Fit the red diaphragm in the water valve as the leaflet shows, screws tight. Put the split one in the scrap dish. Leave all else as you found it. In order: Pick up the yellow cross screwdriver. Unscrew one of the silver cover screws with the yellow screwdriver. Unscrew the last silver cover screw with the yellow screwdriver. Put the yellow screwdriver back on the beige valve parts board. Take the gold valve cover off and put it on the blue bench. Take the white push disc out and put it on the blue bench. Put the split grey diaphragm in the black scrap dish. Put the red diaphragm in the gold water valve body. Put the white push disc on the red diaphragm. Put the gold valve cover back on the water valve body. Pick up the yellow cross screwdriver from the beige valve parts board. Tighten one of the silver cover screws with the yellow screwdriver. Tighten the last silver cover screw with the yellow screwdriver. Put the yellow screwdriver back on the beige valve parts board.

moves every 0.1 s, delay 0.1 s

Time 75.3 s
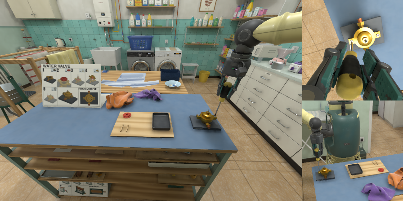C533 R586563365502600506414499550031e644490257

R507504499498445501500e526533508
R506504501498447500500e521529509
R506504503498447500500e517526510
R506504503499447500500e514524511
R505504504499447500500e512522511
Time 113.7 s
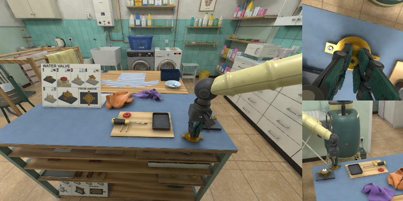C533 R552607344500600500400500508013e636493279

hold
hold
R499499500
R499493500
R500486500
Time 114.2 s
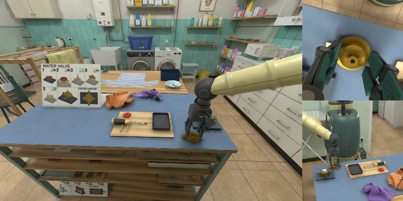C533 R552607344500600500400500508048e636493279

R500478500e503497489
R500471501e504497487
R502465504e504496486
R506463509e504496486
R519472520e508503491
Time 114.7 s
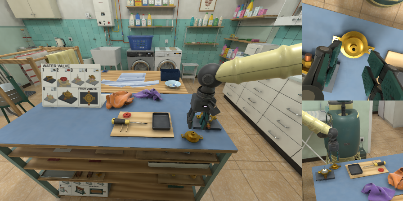C533 R553592346500600500400500508048e638491273

R532484531e512510497
R539494537e513514503
R539499537e511514506
R535500533e508512507
R529501527e505509506
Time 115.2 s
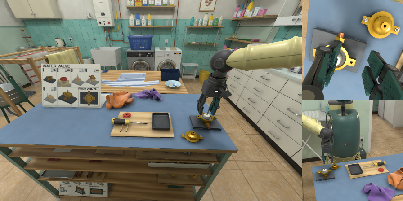C533 R570585362499600500400499508048e644496272

R519504518e503506505
R510507510e501504504
R504504504e500502502
R501501501
hold
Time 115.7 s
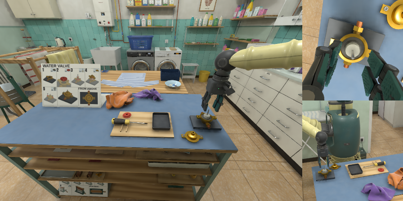C533 R578587369500600500400500508048e646500274

hold
R499509500
R499518500
R499524500
R500524499e502507508
R499519499e503507506
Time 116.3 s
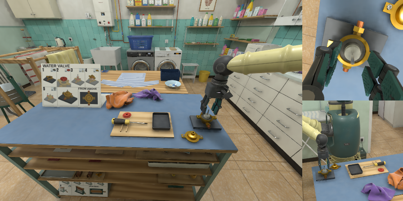C533 R578593369500600500400500508048e645501276

R499513499e502504504
R499507499e500502502
Re500501501
hold
hold
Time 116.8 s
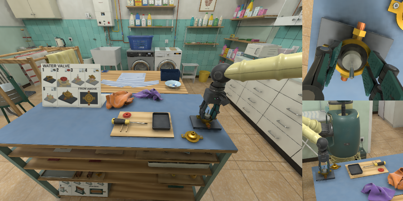C533 R577600369500600500400500508048e646503278

R500499501500501500460
R501497502500501500460
R500491501500500500460
R499486499500500500464
R499484492
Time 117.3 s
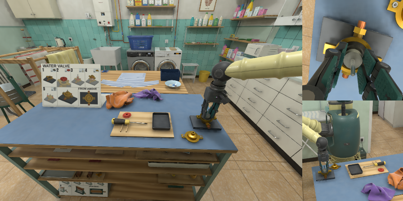C533 R578598369500600500400500509029e646502278

R500486482e507498483
R501491466e514502473
R502498454e519504466
R502507451e519507467
R501516456e517510474
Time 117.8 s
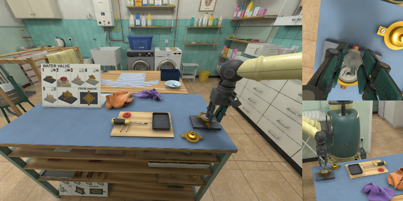C533 R578593353500600501400500509029e651502266

R500527472e511511491
R500534488e505509506
R499534497e501507513
R499529499e501506511
R500521498e501505508
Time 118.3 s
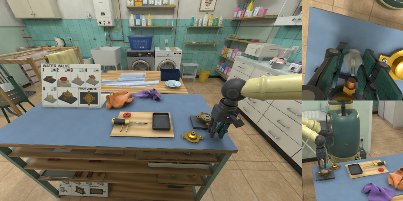C533 R578609343500600500400500509029e656507262

R500514500e501504505
R500507500
hold
hold
R500500500
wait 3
R499500500500500500518
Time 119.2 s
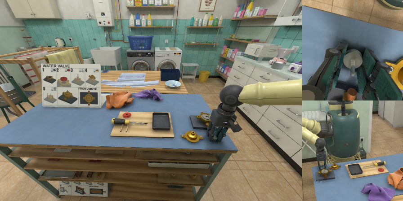C533 R578613343500600500400500509029e656508264

hold
hold
hold
R500498500
R501495500
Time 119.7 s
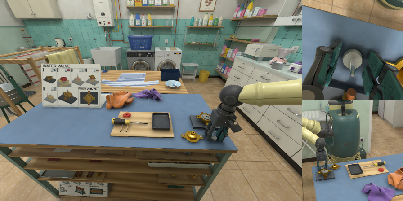C533 R578613343500600500400500509047e656508265

R501490499
R500485499
R499479500
R500474500e500496490
R500470500e501496489
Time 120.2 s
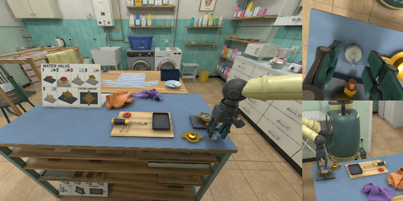C533 R579606343500600500400500509047e656506261

R500467503e498493491
R499469512e493490499
R498476528e487489513
R498485540e483490525
R499493546e482493532
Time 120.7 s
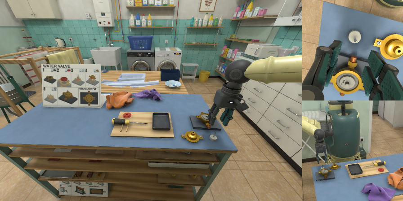C533 R579591351500600500400500509047e654503260

R499498543e483495531
R499500537e485497527
R498500529e489499521
R498501520
R499501512
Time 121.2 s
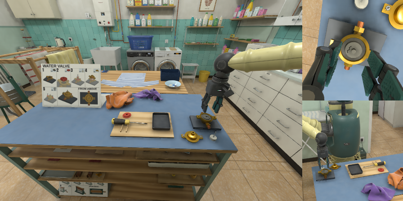C533 R578590370500600499400500509047e645500275

R500501506
hold
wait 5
R500499500
hold
hold
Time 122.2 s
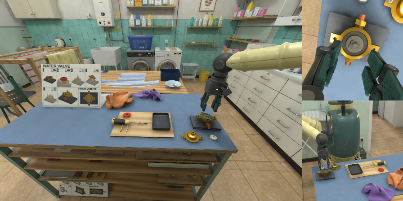C533 R578590373500600500400500509047e644500277

hold
R499507500500500500485
R499515500
R500520500
R501520501e502507506
R500516500e502507506
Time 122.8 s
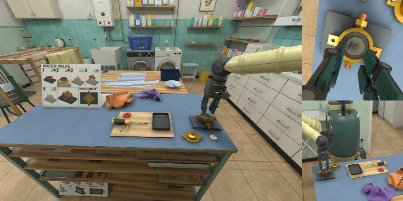C533 R578595373500600500400500509032e644501279

R499511500e501504504
Re500501502
R499501500
hold
hold
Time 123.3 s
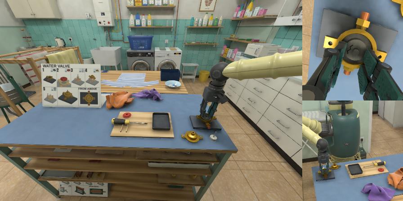C533 R578600373500600500400500509032e645503281

R499500499500499500468
hold
R499499500
hold
hold
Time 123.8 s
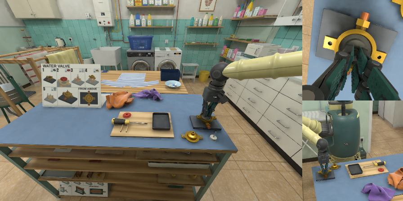C533 R578600373500600500400500508009e645503281

hold
R499497499
R499491499
R494486499
R484486500
R469491500e483489511
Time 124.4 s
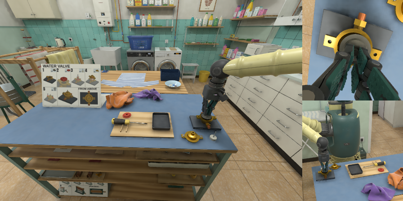C533 R576596373500600500400500508009e644502280

R454496499e475487519
R444499499e467485525
R439499500500500500500e462485527
R438499501e460486527
R438499500e459488525
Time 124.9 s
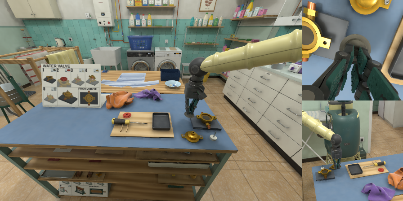C533 R550594373501600500400501508009e629494290

R440499499e460490524
R444499500e461492522
R451501501e465494519
R458506500e470497518
R471511500e478500515
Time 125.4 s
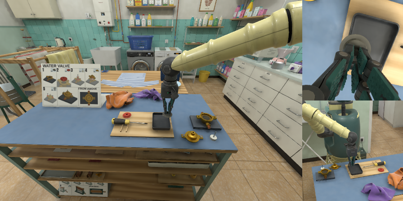C533 R520595373501600500400501508009e607488303

R486514500e489503510
R496512500e497504506
hold
hold
hold
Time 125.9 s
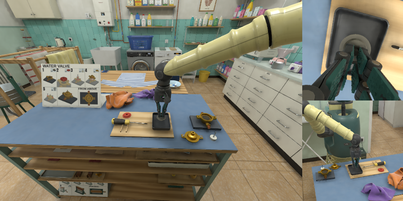C533 R514600373500600500400500508009e600489308

R500510496
R499520494
R499521495
R499516497e498505506
R500508499e501504504
